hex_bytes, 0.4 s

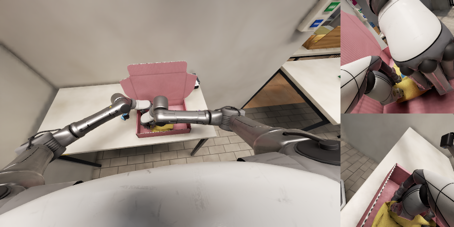R -124 679 304, 15 99 0, -99 15 -5, 1, tips 17 43 134, 23 60 136, 7 60 137, -11 54 132. L -138 679 405, 16 99 5, -93 17 -32, 3, tips 18 -46 133, 27 -64 136, 8 -65 137, -11 -56 132. Base. Camera 723, 0 86 51, 100 0 0

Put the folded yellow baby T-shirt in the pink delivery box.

81386B82C68E7F37F2FFF8008008008008008008008008008008008007DE86B82871B7FB7E3FFF800800800800800800800800800800800800800800800
